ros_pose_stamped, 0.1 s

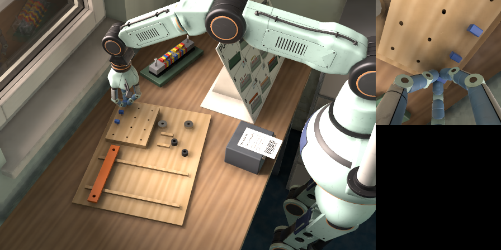R 674 64 50, -1 0 -100, 98 18 -1, 5, tips 0 -8 146, 10 5 146, -11 5 146. Base. Camera 85 963 1149, 25 -61 -75, -92 -40 1
pose: {position: {x: 0.6738, y: 0.0645, z: 0.0502}, orientation: {x: -0.640, y: -0.768, z: 0.004, w: 0.003}}
gripper: {position: 0.0049}
thumb: {thumb_x: 0.0000, thumb_y: -0.0080, thumb_z: 0.1459}
index: {index_x: 0.0102, index_y: 0.0054, index_z: 0.1461}
middle: {middle_x: -0.0106, middle_y: 0.0053, middle_z: 0.1464}
base: {forward: 0.0000, left: 0.0000, turn_left: 0.000}

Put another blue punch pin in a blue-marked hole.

pose: {position: {x: 0.6737, y: 0.0645, z: 0.0552}, orientation: {x: -0.640, y: -0.768, z: 0.004, w: 0.003}}
gripper: {position: 0.0000}
thumb: {thumb_x: 0.0000, thumb_y: -0.0041, thumb_z: 0.1435}
index: {index_x: 0.0032, index_y: 0.0023, index_z: 0.1423}
middle: {middle_x: -0.0029, middle_y: 0.0029, middle_z: 0.1428}
